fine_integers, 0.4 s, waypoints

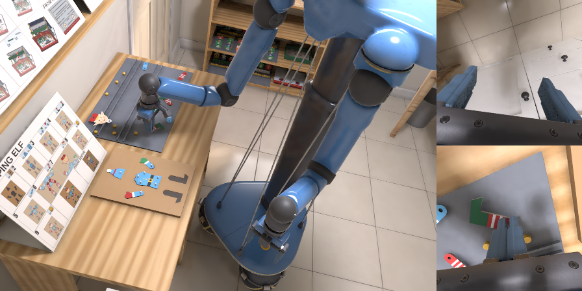R 463 -345 45, 0 0 -100, 85 53 0, 5. L 408 303 53, 3 1 -100, -26 97 0, 94. Base. Camera 964 578 1120, -47 -49 -74, -80 58 13
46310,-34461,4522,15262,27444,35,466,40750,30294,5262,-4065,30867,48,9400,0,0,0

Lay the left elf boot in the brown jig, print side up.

50265,-21713,6476,20450,23430,324,40,40753,30296,5260,-4064,30867,51,9400,-6,-13,-1
